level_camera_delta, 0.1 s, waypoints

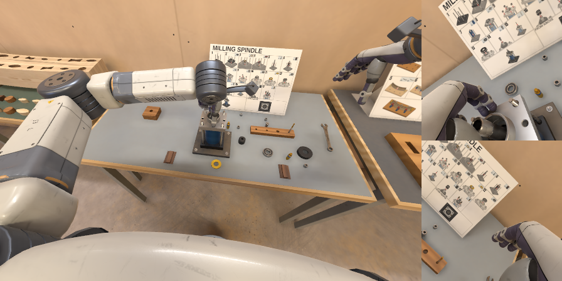R 411 256 395, 0 100 0, -4 0 100, 96, tips 15 -12 123, 21 106 124, 4 106 125, -13 107 122, -28 104 102. L 10 381 409, -2 100 0, 3 0 -100, 62, tips 15 -8 124, 23 -85 125, 7 -85 125, -10 -41 61, -22 -40 56. Camera 549, 0 79 61, 100 0 0

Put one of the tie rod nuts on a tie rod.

R500500501501500500500t500500500i500500500m500500500r500500500l500500500 L500500500500500500498t500500500i500500500m500501500r500500502l500500504
